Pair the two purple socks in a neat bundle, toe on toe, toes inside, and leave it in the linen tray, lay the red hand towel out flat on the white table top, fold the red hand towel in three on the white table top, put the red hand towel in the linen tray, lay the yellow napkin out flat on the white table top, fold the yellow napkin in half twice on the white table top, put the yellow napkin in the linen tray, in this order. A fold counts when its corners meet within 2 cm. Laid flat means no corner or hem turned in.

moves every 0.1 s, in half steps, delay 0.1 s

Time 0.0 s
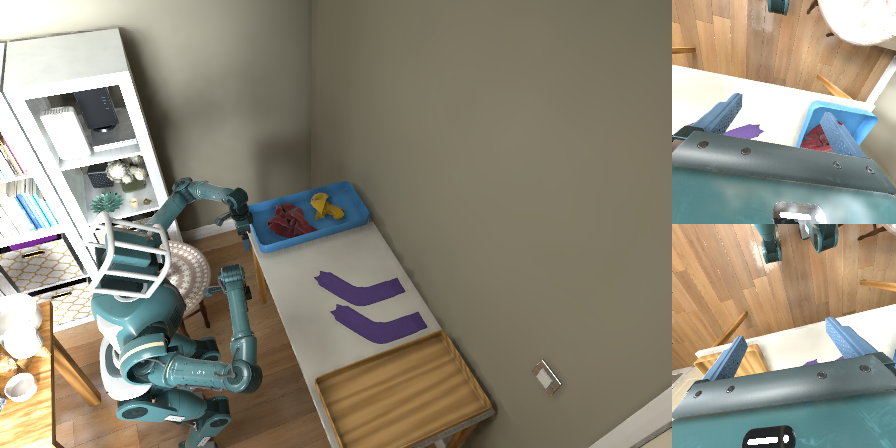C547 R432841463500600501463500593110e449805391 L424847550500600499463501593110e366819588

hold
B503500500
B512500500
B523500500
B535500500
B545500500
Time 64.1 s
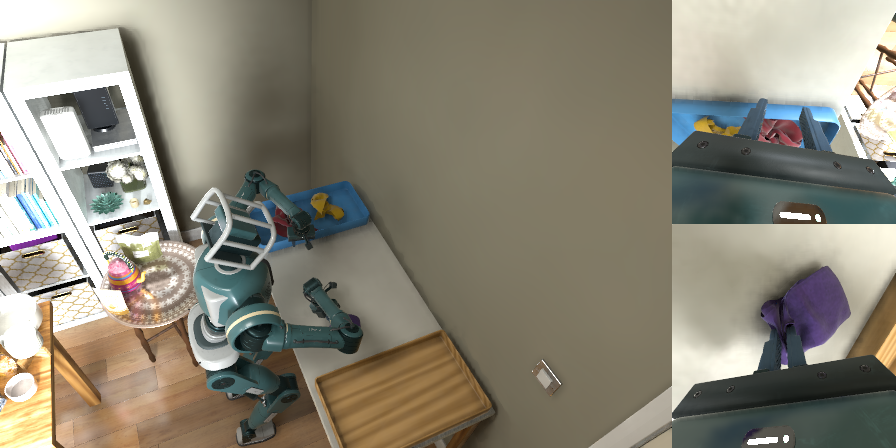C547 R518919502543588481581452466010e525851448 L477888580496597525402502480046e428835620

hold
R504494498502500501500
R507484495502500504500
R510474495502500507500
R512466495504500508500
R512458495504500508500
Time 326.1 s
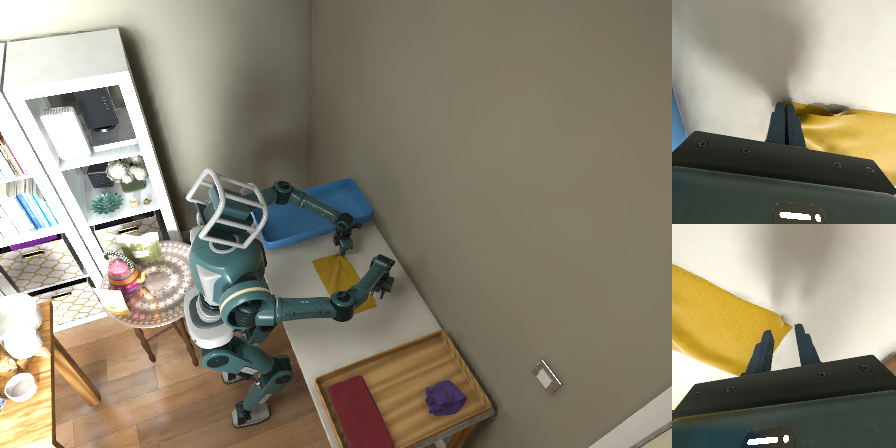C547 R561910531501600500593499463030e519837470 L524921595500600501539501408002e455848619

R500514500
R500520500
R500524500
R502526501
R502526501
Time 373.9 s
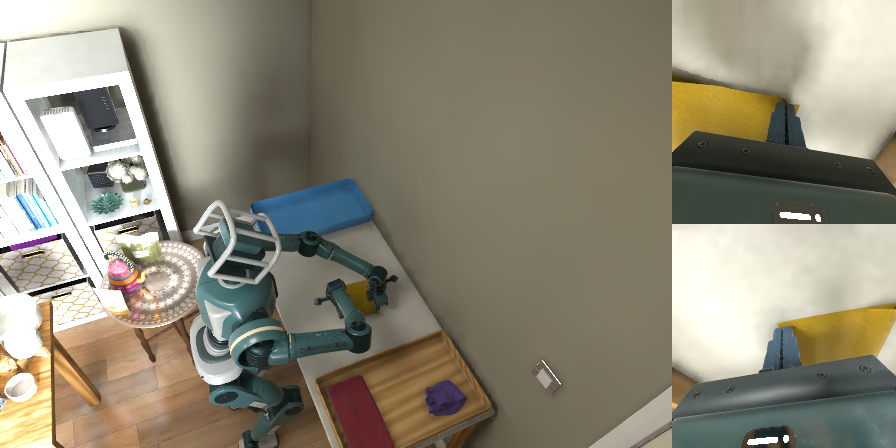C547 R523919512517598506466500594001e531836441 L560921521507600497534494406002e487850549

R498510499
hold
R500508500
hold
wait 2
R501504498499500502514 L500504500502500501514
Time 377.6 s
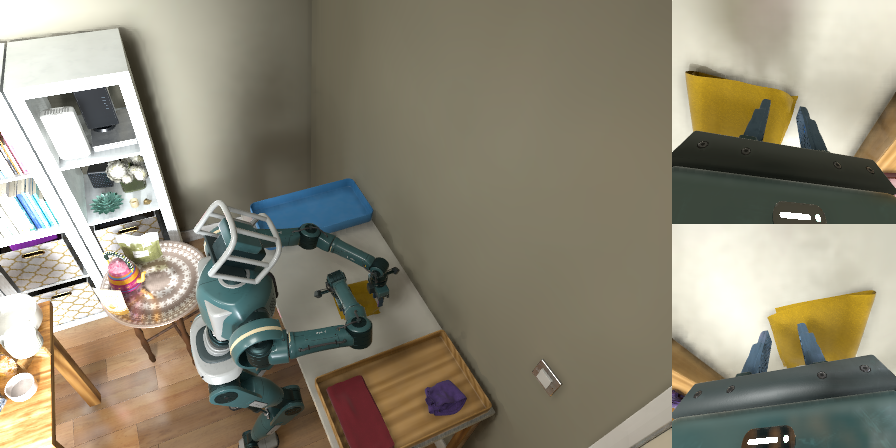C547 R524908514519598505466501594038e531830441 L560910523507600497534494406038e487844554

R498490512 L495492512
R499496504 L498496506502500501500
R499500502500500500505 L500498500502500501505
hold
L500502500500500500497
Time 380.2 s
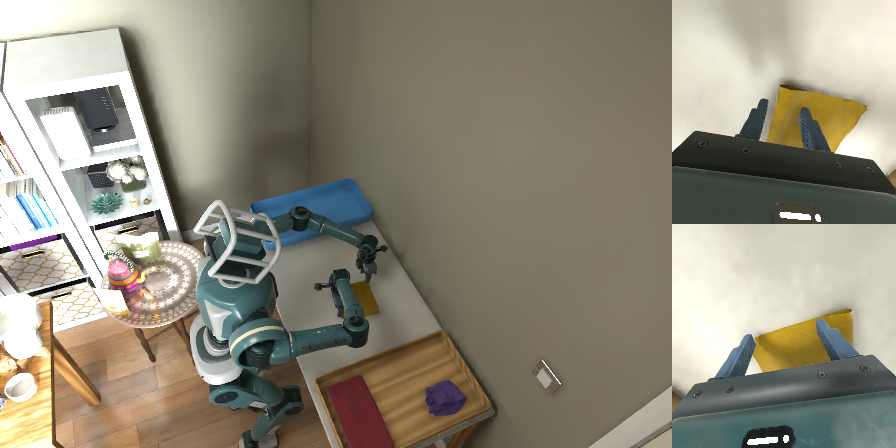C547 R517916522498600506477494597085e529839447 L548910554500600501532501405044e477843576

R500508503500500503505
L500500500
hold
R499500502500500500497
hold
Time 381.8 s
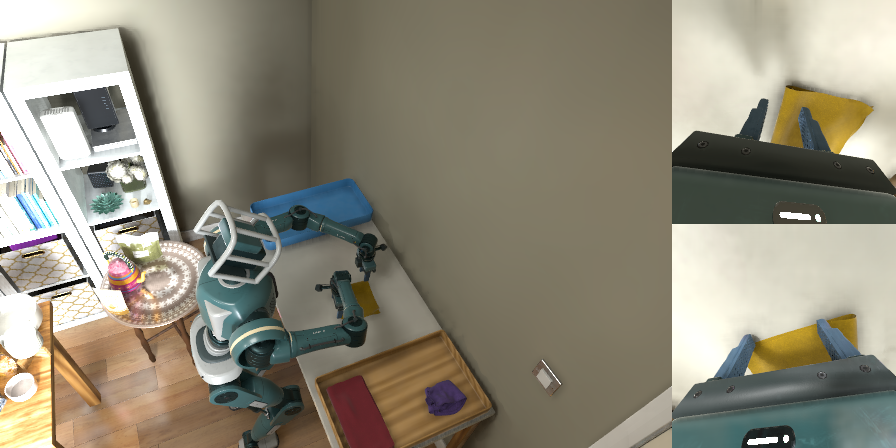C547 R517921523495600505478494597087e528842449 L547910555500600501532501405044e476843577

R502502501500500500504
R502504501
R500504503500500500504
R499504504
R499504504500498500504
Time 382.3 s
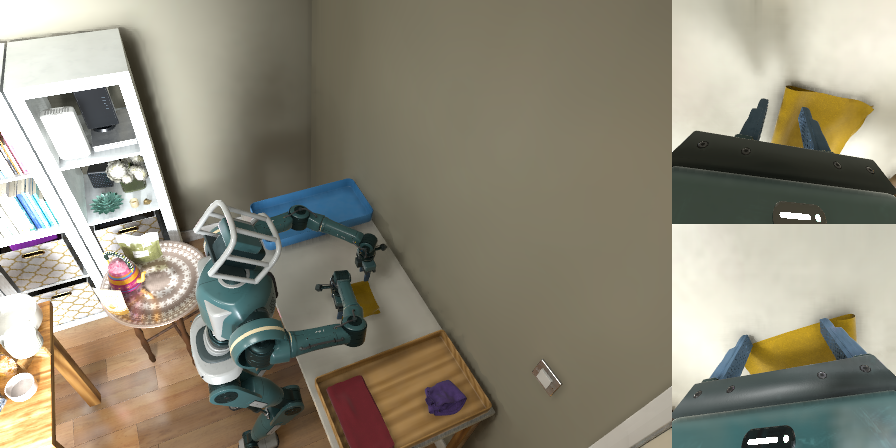C547 R517921524496600505478495597096e528842450 L547910555500600501532501405044e476843577

R498502506
R499502504500500500504
R498502506
hold
R497502503
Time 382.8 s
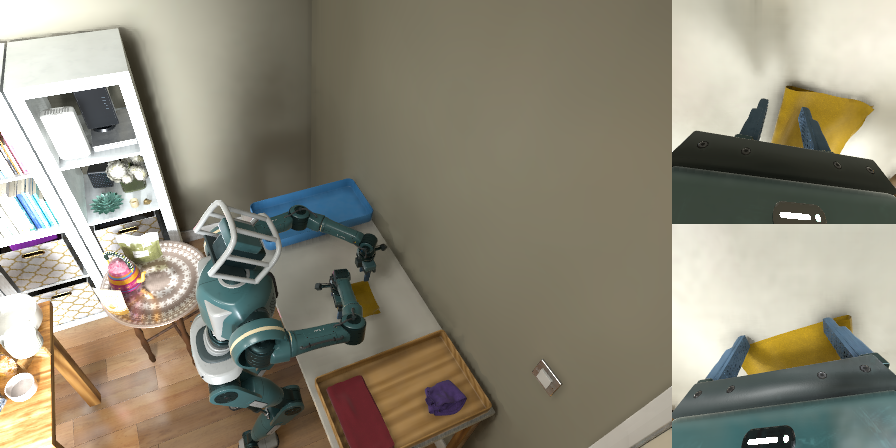C547 R516921525496600504477495597104e528842451 L547910555500600501532501405044e476843577

hold
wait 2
R500496500506500502496
R500492497510500503490
R504494493509500502500
R504496493504500501492
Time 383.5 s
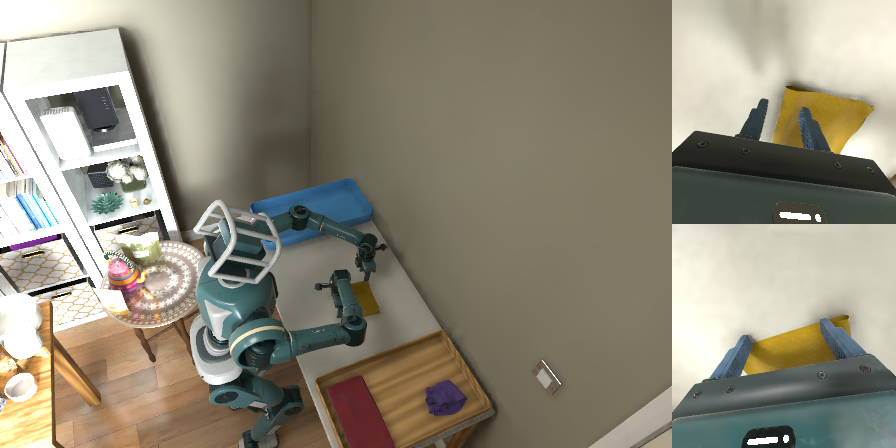C547 R516920525495600507477492597094e528842449 L547910555500600501532501405044e476843577

R505498494
R504500495500500500500
R503504497496500499500
R501506498493500499500
R500508500491500498500
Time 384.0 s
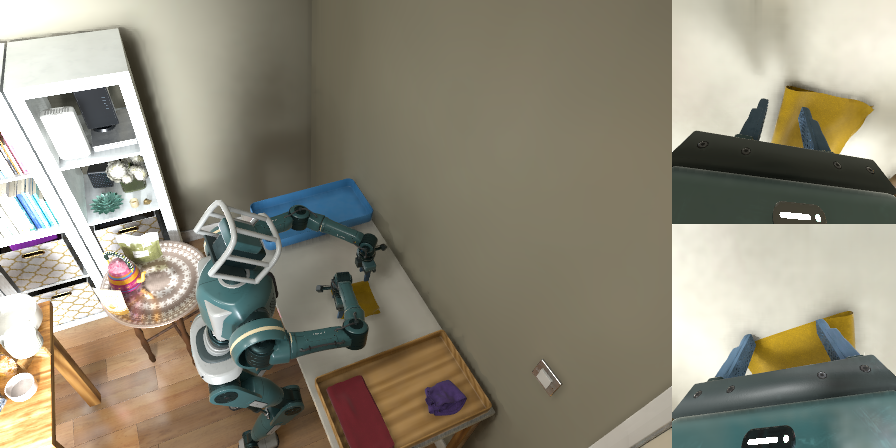C547 R517920523495600508478491597086e529842447 L547910555500600501532501405044e476843577

R498508499491500498504
R499506502
R499504504498500499508
R499504504500500500500
R497504503502500501504
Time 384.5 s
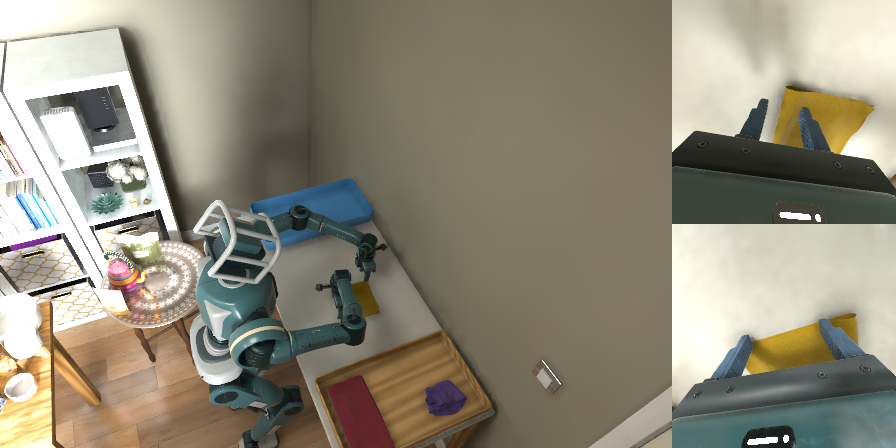C547 R517921524496600502477497597094e528842451 L547909555500600501532501405044e476843577

R499502504502500501500
R499504504500500500504
R498504506
hold
R497502503
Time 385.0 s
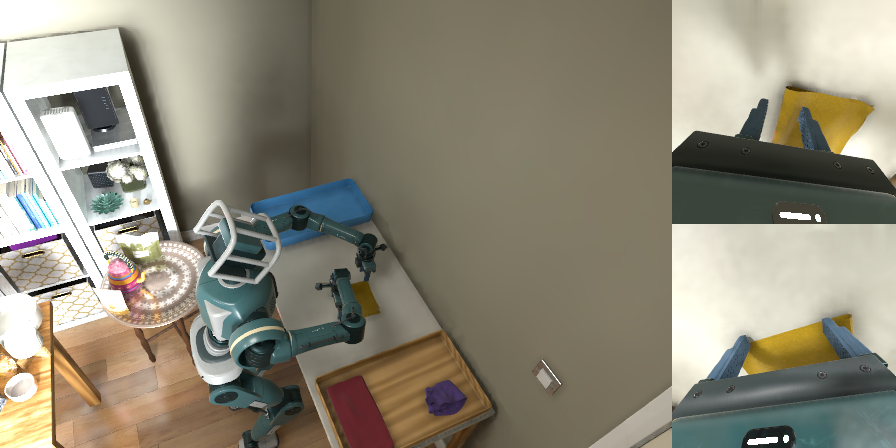C547 R517921525497600501477498597102e527842452 L547910555500600501532501405044e476843577

hold
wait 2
R499494502
R499486502499500502500
R502480501497500500500
R503482500497498500505
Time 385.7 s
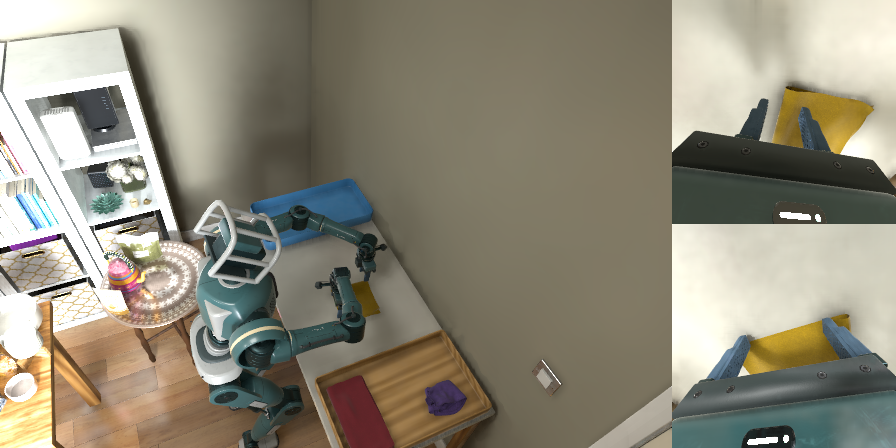C547 R517920525496600501477498597102e527842453 L547910555500600501532501405044e476843577

R508488494498496499500
R513494488500496497500
R521498478500492497500
R526500472501490496500
R523500475501492496500
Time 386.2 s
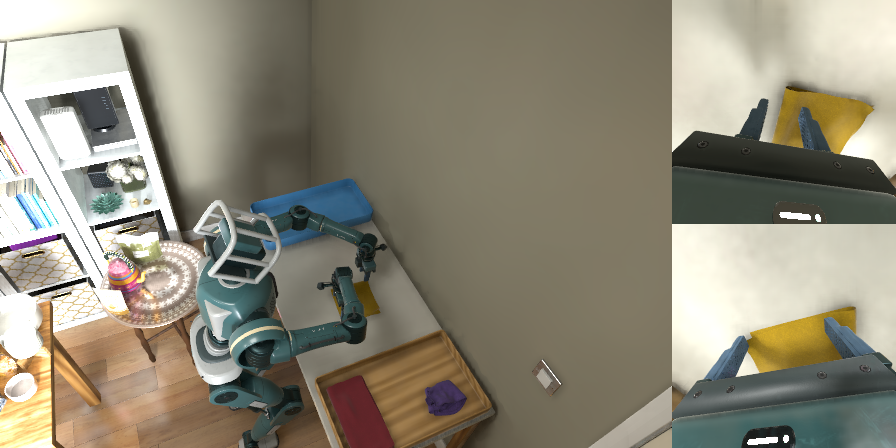C547 R520917522498600500473500596107e528839451 L547910555500600501532501405044e476843577

R517500480500494497500
R509504489498496499500
R504510495
R500514500
R500516500
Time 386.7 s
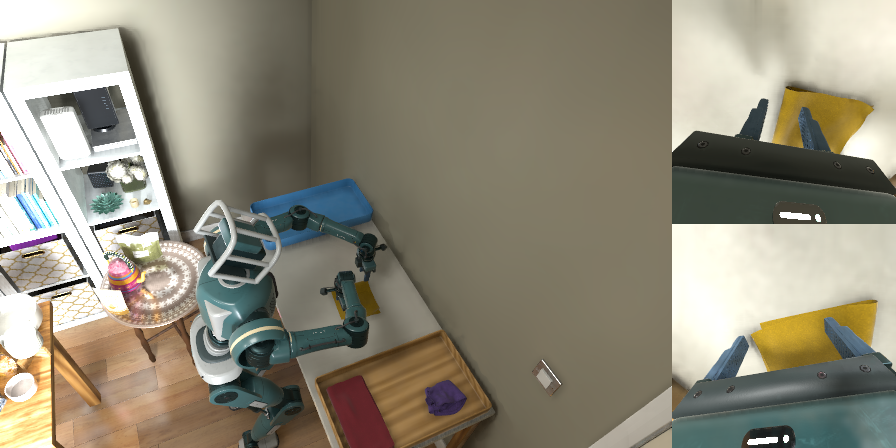C547 R523919518500600500469500595107e530839447 L547910555500600501532501405044e476843577

R500514500
R499510502500500500503
R497506503
R497502503500500500491
R499500504
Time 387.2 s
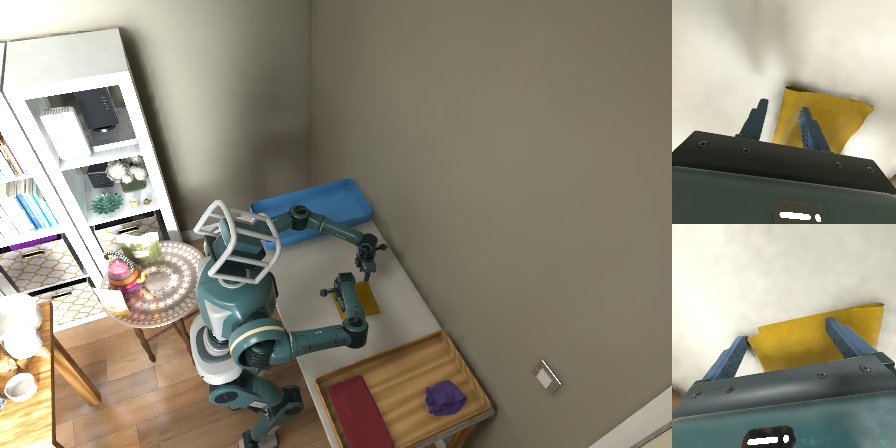C547 R523921518500600500469500595108e529841447 L547910555500600501532501405044e476843577

R499500504500500500493
R498502506
R498500506500500500496
R499500504
R499500504500500500496
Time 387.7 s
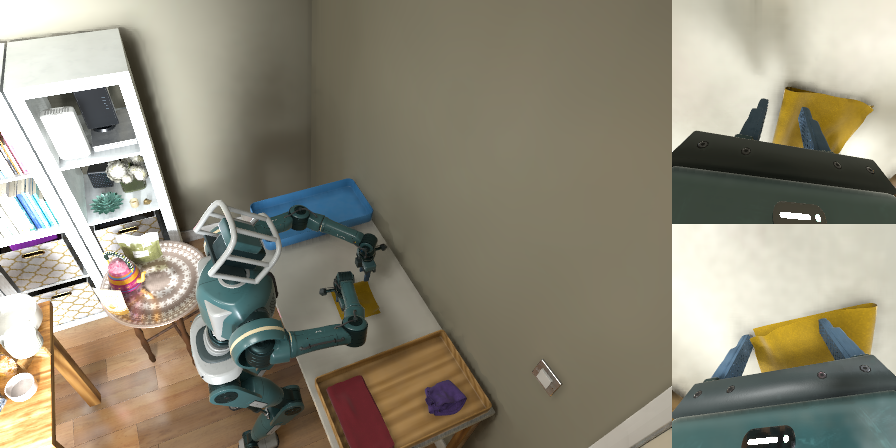C547 R522921520500600500469500595092e529841449 L547910555500600501532501405044e476843577

R499500504
R499500504500500500496
R499502504
R499502504
hold
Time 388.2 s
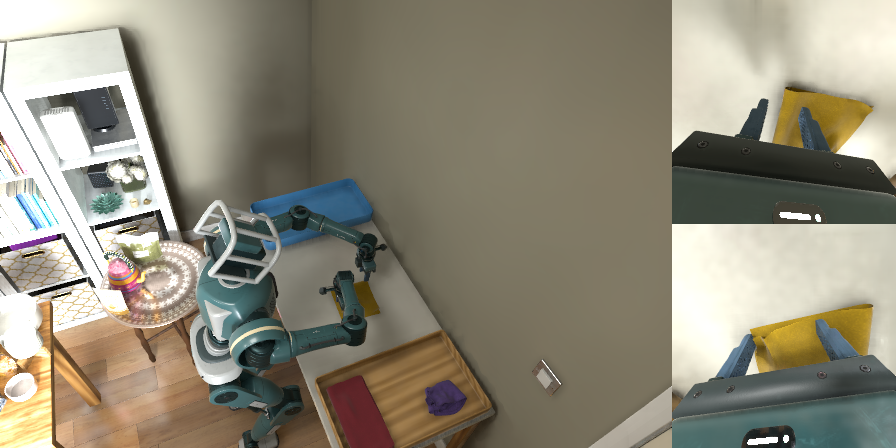C547 R522921521500600500469500595084e528841450 L547910555500600501532501405044e476843577

R499500502
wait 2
R501500498500500500505
R502498494
R502490494
R501482498
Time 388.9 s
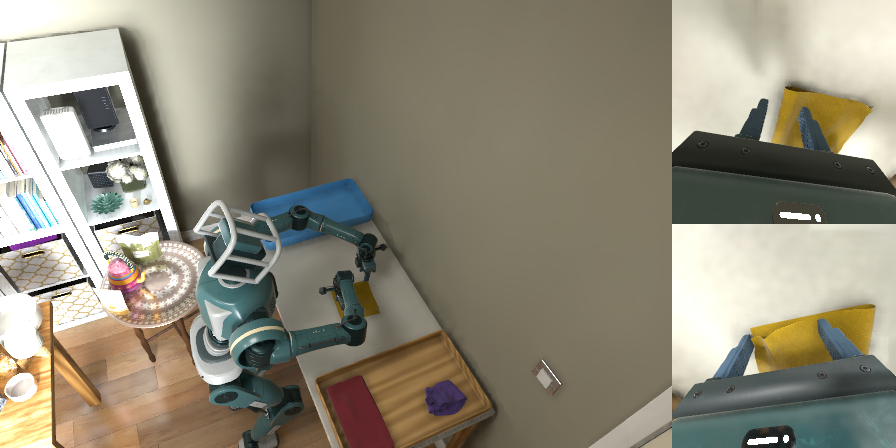C547 R522921521500600500469500595089e528841449 L547910555500600501532501405044e476843577

R500474500
R499472502500500500496
R498472506500500497500
R494474513502498494490
R489476525505498491500
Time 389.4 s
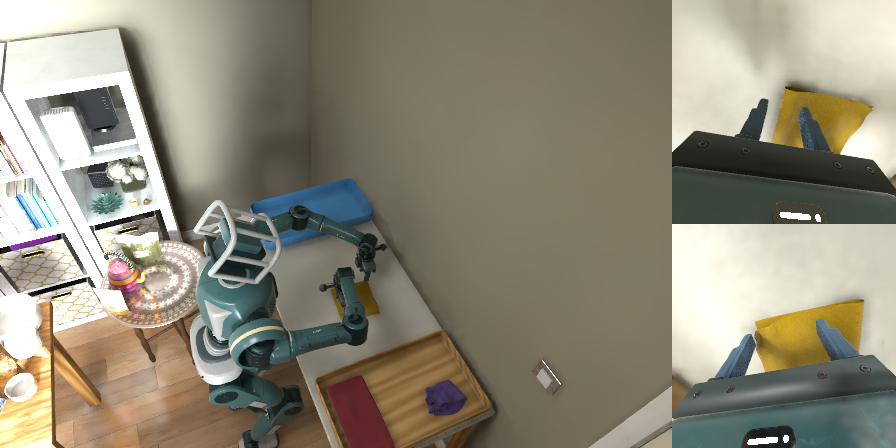C547 R522915521501600500469500595085e529838449 L547910555500600501532501405044e476843577

R487476531505498488489
R485480537505498488500
R485486537505498488492
R486490538503500490500
R488494539504500493493
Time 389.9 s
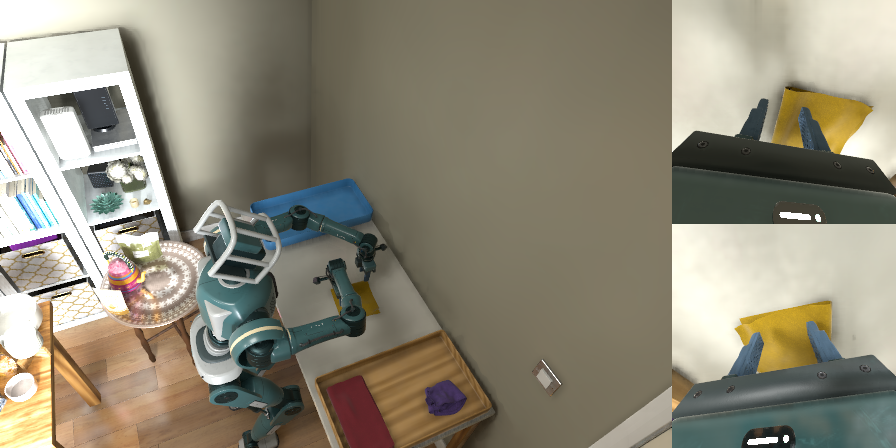C547 R519910529511599504467500594058e527834455 L547910555500600501532501405044e476843577

R489496543502500494500
R490498546502500494495
R493498546
R495500540501500496500
R497500529
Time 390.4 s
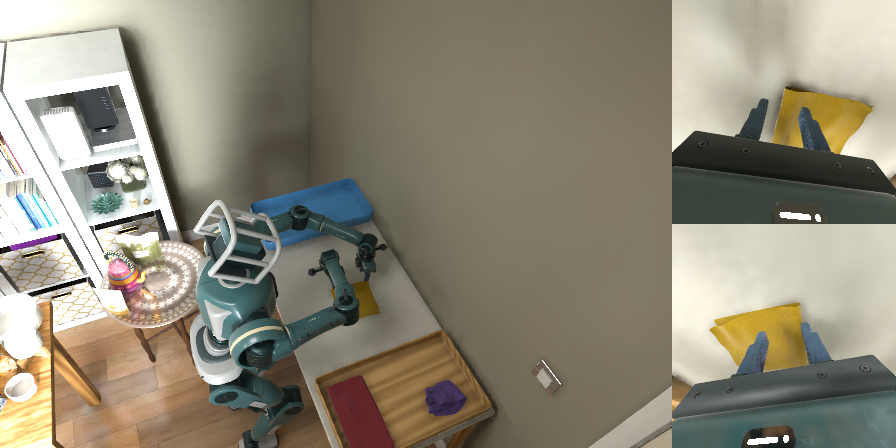C547 R516908540516599506467500594046e522834465 L547910555500600501532501405044e476843577

R499498520503500497500
R498498512
R499500504500500500503
hold
R500500500500500500497
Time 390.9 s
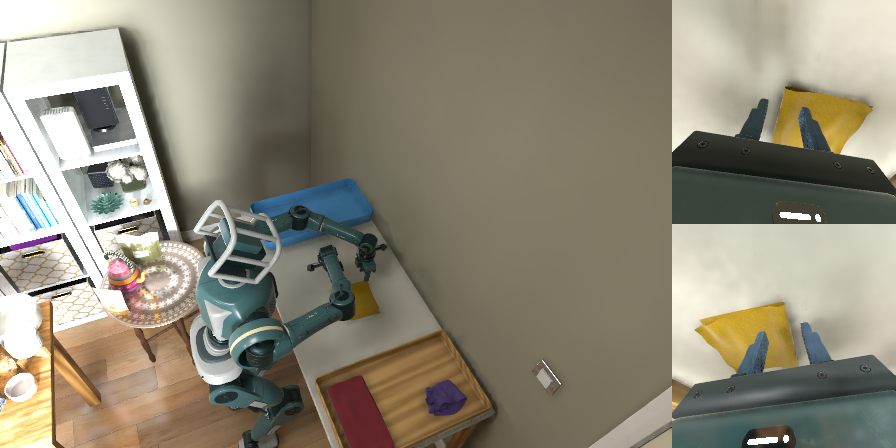C547 R515908545518598507467500594047e519835469 L547910555500600501532501405044e476843577

hold
hold
hold
R501504498 L500506500
R500512497498500499500 L501512498497500500500
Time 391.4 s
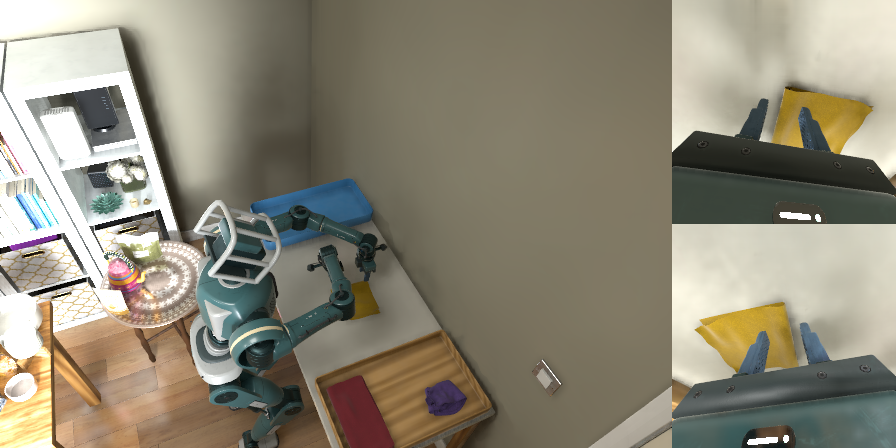C547 R515908545518598507467500594044e519835469 L547910555500600501532501405044e476843577

R498520499498500496500 L501520496
R497526500498500496500 L501526496496500502500
R498528499498500496500 L501530496496500502500
R498530499497500495500 L502532494494500500500
R498528499 L501530496
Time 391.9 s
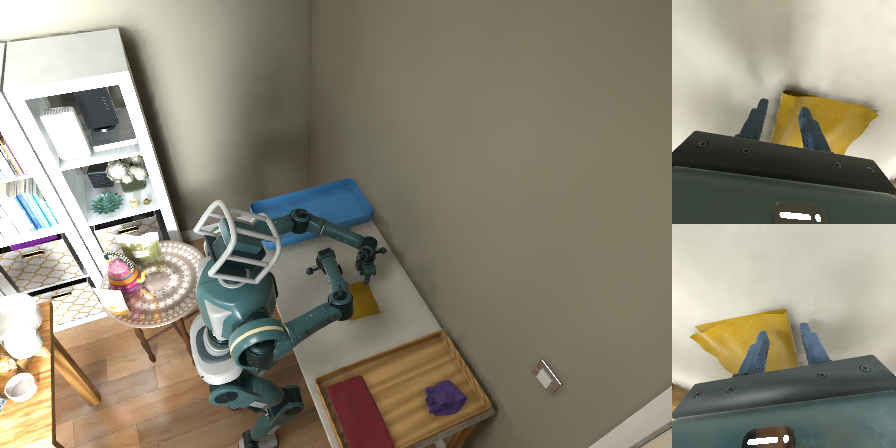C547 R515914545521598505467502594044e518837471 L547916554499600498532499405044e477846575

R497524500 L501526498497500500500
R500520500500502500500 L501520498
R500518500 L500516497
R500516500 L500514500
R500512500 L500514500
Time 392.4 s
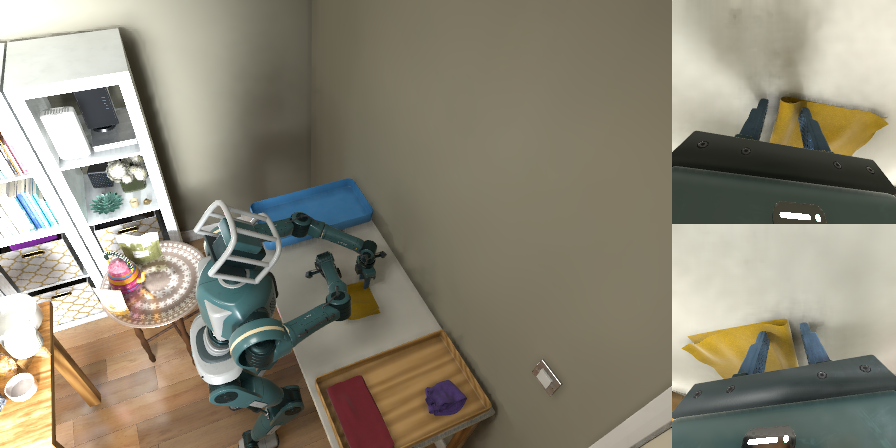C547 R515920545522597504468504595044e516840472 L547922554499600496532497405044e477849573

R501508498 L500510500
R501506498500500500495 L500506500500500500495
R503506497498500499500
R501504496498500499493 L500506497500500500493
R502504494 L500506497
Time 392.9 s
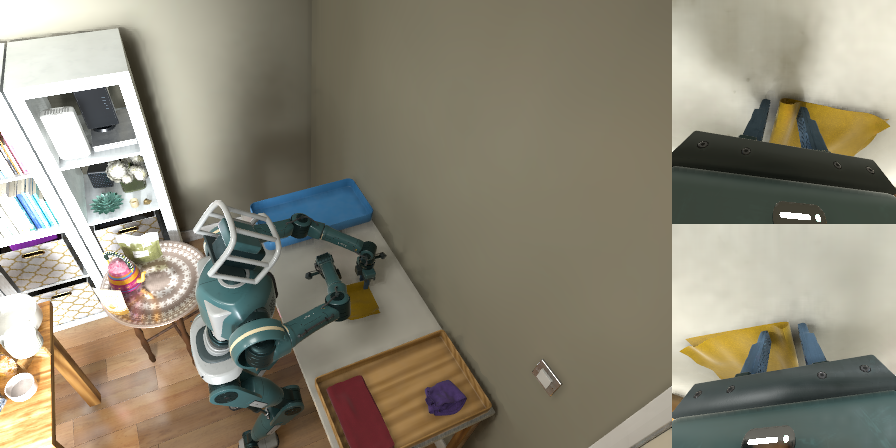C547 R515922544523597503468504595035e516841473 L548923553499600496532496405035e477850573

R504504493499500502495 L501508496499498502495
R504504493497500500500 L502508494
R502504494498500499495 L501508496499500502495
R502504494498500499500 L500506494498500499500
R504504493497500500495 L501506496498500499495
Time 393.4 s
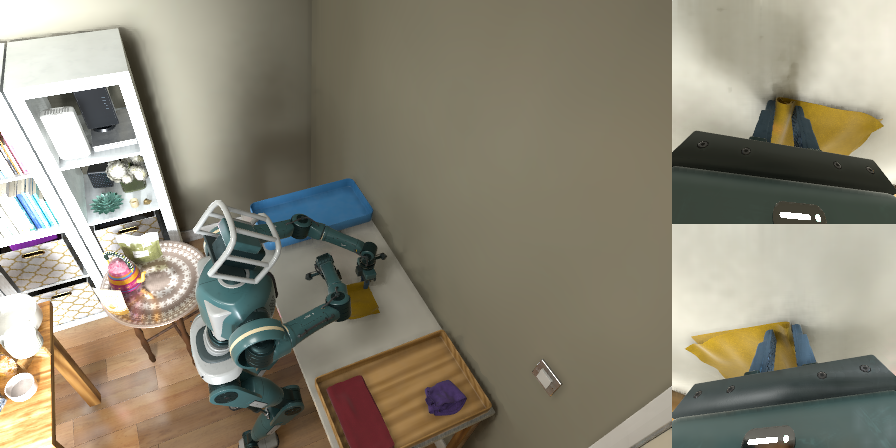C547 R515922543524597502468505595024e516841472 L548923552499600494532495406024e478850572

R504504493 L501506496497500500500
R504504493496502499495 L501506496497500500495
R504504493 L501506493497500500500
R501504493496500499494 L501506493496500499494
R502504491494502498500 L501506493496500499500
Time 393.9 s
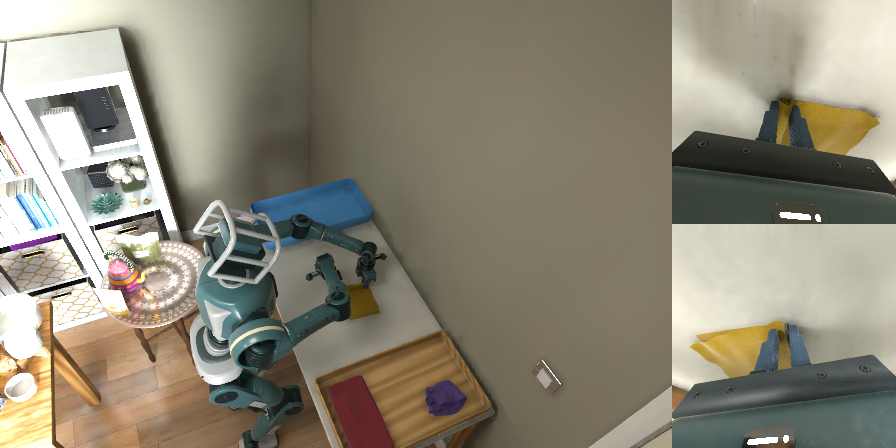C547 R516922542524597500469508595012e516841472 L549923551501600492532492406014e477850572

R501504493493502499497 L501506493493500499493
R501504493493502499500 L502506494493500499500
R501504493496500499497 L501506496
hold
R500504497499500502504 L501506496498500499500
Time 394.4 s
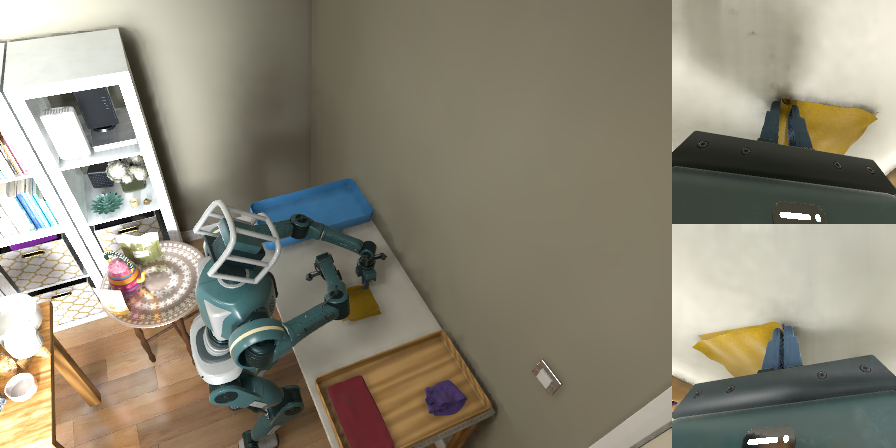C547 R516922540526596495470513594003e515841473 L549923550502599488532488406013e477851573

hold
hold
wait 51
R500502497 L501504496
R500500497 L501502496
R500494500 L501498496
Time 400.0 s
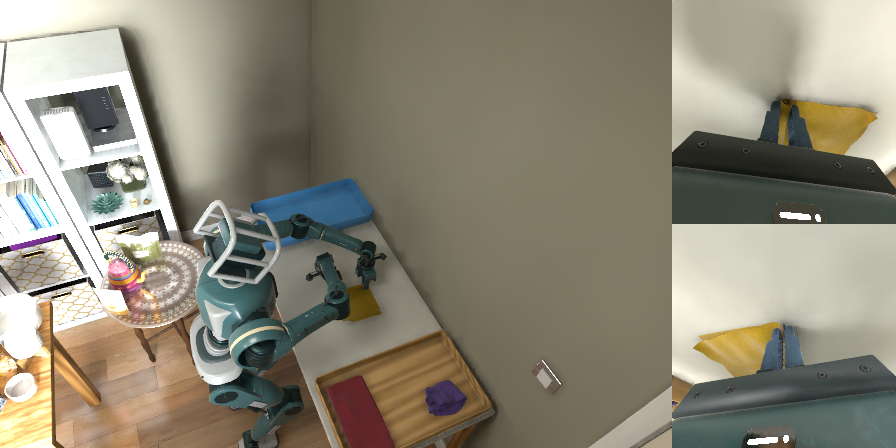C547 R517922540525597495470513594005e515841473 L549923549502599488532488406013e476851573

R500490500 L500492497
R500486500 L500486500
R501482498 L501482498
R503478497503500500500 L501478496502500501500
R501476496 L501476496503500503500
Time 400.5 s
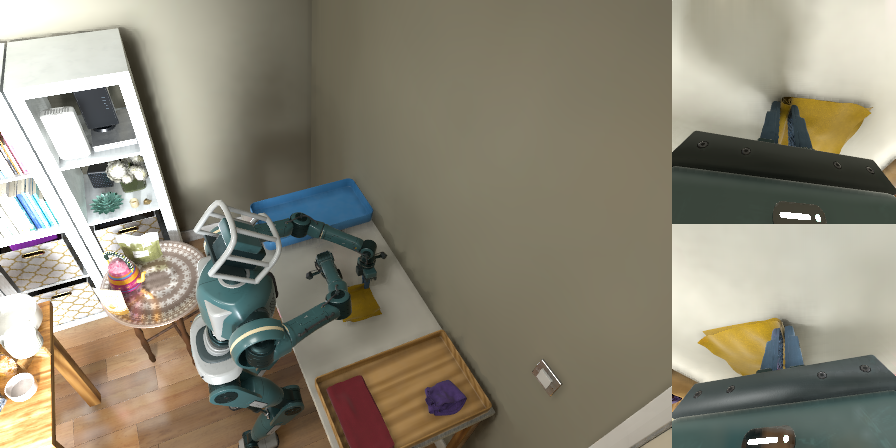C547 R517918540525597495470513594005e516839473 L549920549502599488532488406012e476850574

R501476496504500501500 L502476494503500503500
R501476496 L502478494504500501500
R503482497502500501500 L503482497
R501488498 L501488498
L500494500
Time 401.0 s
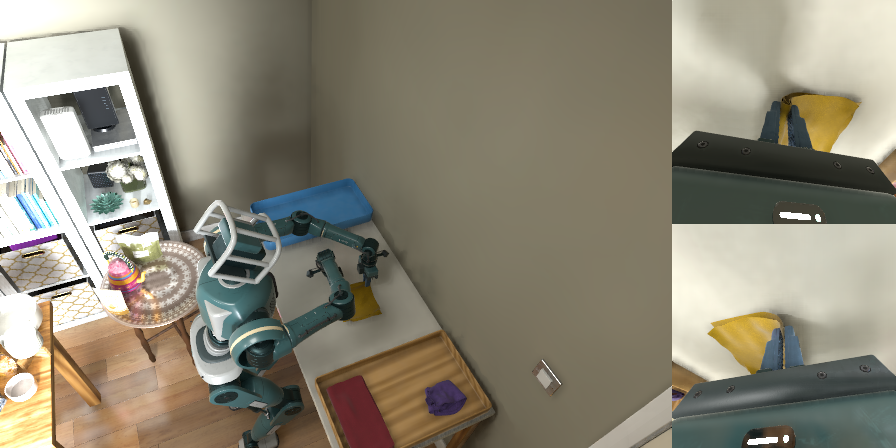C547 R517912539525597498470510595005e519835470 L550914548501600491532491406012e478847573

hold
hold
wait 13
R501498496 L501498498496500499500
R502494494498500499500 L501494496490500497500
R505490491494500498500 L504490493481498494500
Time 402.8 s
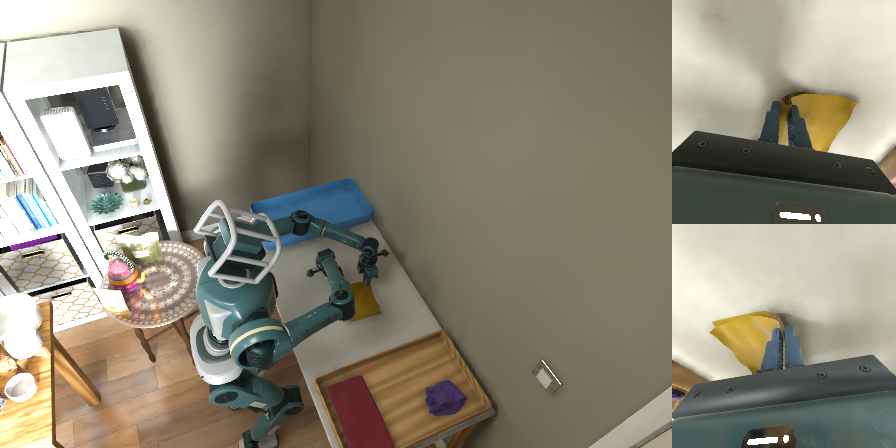C547 R517912538525597497470510595005e519834469 L550913547501599489532490406012e477846574

R505488488491502498500 L505484488475498492500
R504484485491502498500 L504482485471500491500
R506482484491502498500 L504482483469500490500
R507482482490502497500 L509480484469500490500
R507482482490502497500 L509480484472500490500
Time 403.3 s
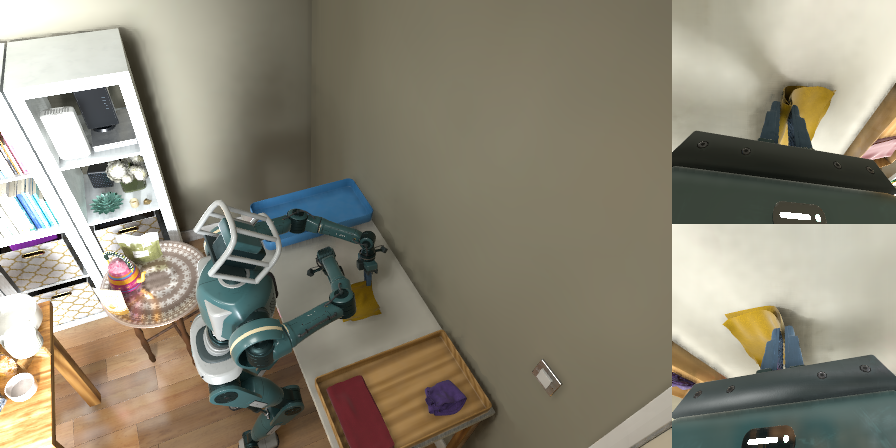C547 R518908535526596491471517594005e519832469 L551909544508594468531467411012e473849579

R508482481490502497500 L508480481474498491500
R507480480491504498500 L508480478474498491500
R508478475490504497500 L508478475474500491500
R509478474490502497500 L508476475474500491500
R509478471490502497500 L508476472475500492500
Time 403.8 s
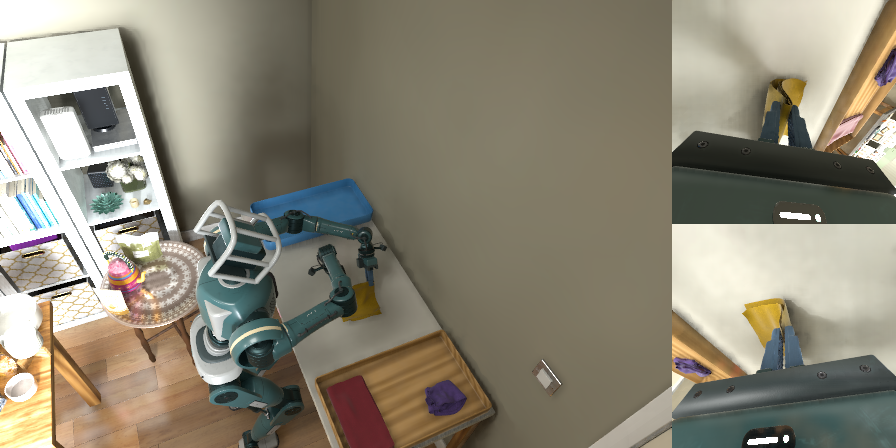C547 R520903530529594482474526593005e520828469 L553904538516582446528443422012e470853581

R510476469490502497500 L508476472475498492500
R509478474491502498500 L508478472478498492500
R507482477493502496500 L508482478481500494500
R506488484494502498500 L506486484487500497500
R503492490496502499500 L503492490491500498500
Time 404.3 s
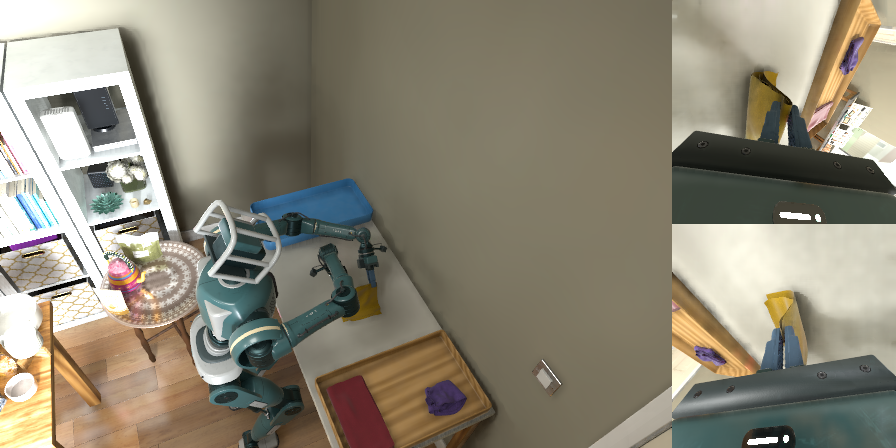C547 R523898523531591474476534591005e521824466 L555898532522568430524427436012e469857580

R501496496
hold
hold
L500500500
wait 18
R501494496 L501494496
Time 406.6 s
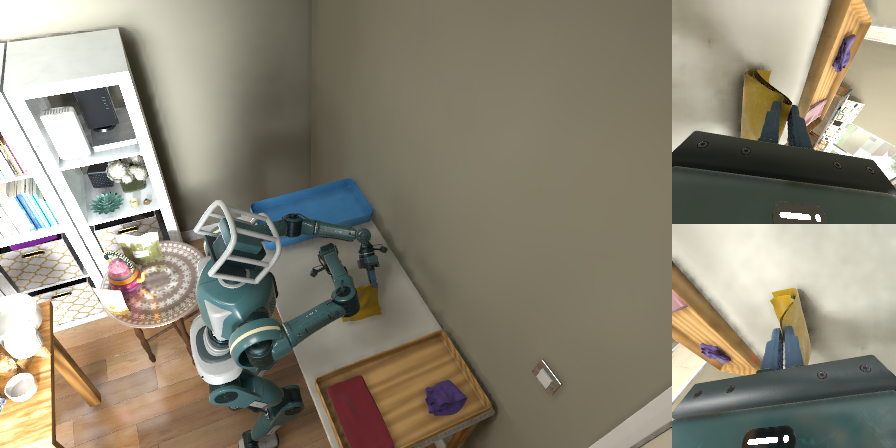C547 R523897521532591472477536591005e521823466 L556896530522565428523424439012e469858580

R503484490498500499500 L503486490
R506474484 L507474482
R508466478496500499500 L507464477
R509460471 L509458471
R510456467496502499500 L511456468
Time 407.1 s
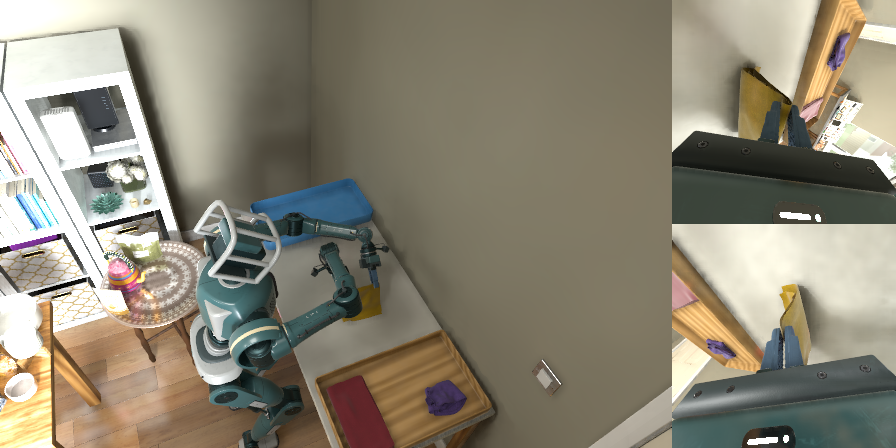C547 R525891517532590470477538590005e522820463 L557890526522565428523424439012e470856579

R513456463496502499500 L511458465
R513460463496502499500 L511462465
R511464462496502499500 L511464462
R511468459496502499500e506470468 L512464458
R513466453496500499500 L512464452
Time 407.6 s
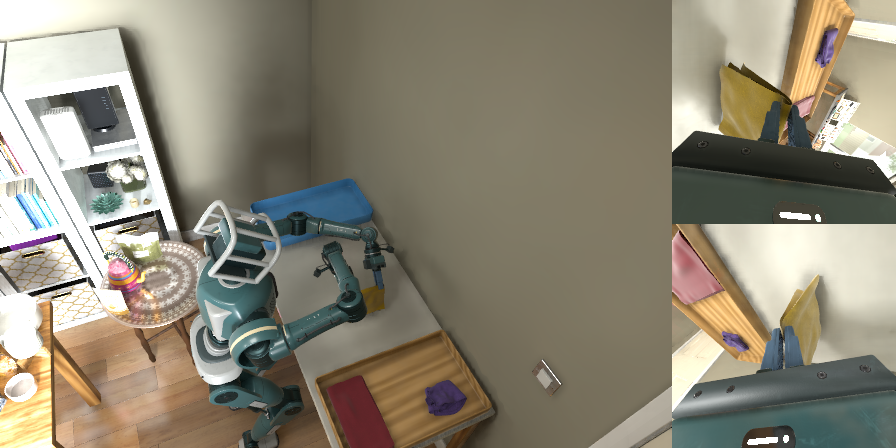C547 R528880508533588467479541589005e525813455 L560880517522565428523424439012e474851576

R513466448496500499500 L511468449
R515468445496502499500e500458453 L513468448
R517472443496502499500 L511472449
R515476445e500468453 L513476451
R513482448496500499500 L513482451
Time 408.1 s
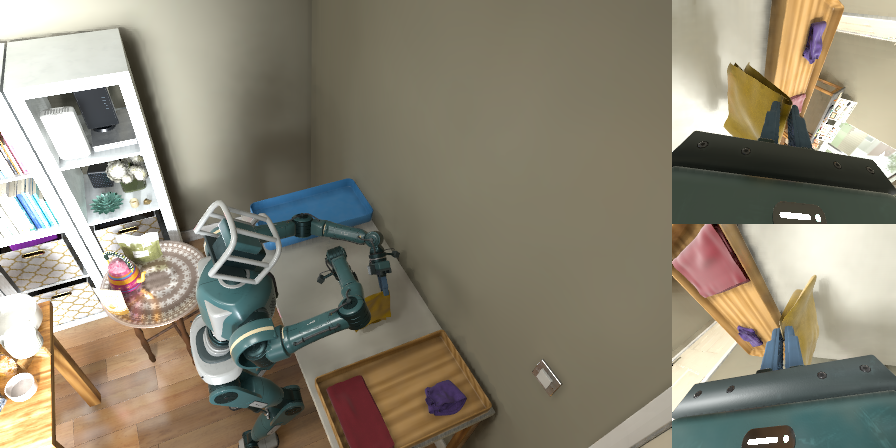C547 R531872493534587464480544588005e526803443 L563872503522565428523424439012e480846570

R513488451 L513488451
R513494451 L512492452
R514496449497500500500 L513494451500498500500
R514496449 L513496448501496498500
R514496449498498499500 L513496448500496497500
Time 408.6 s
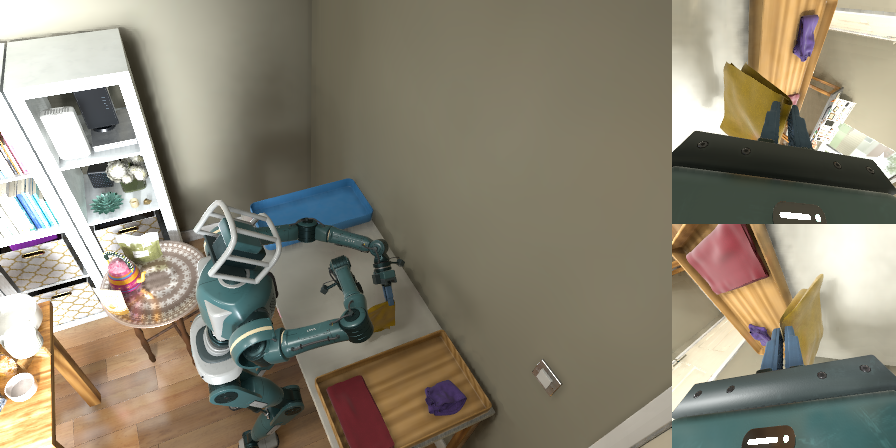C547 R535869480534586462480546586005e527800430 L566869490523565428524424439012e485843561

R513496448498496499495 L511496449498496499500
R510498451 L510496454500496500500
R512498455496498499500 L511496457
R509496461 L510498464500496500500
R509496468498498499500 L507500470
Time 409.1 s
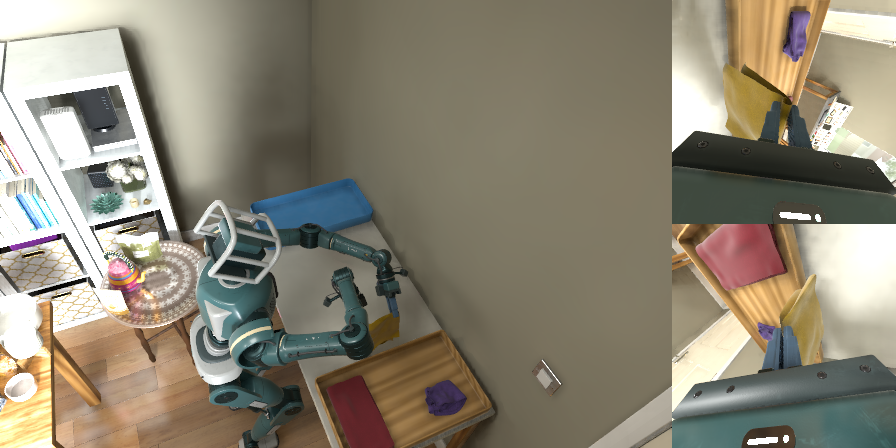C547 R538869467536585461478548585002e527800417 L569868477525565429525424440012e488842552

R504498477 L505498478
R502500486500498500500 L504498485
L502500494
hold
hold
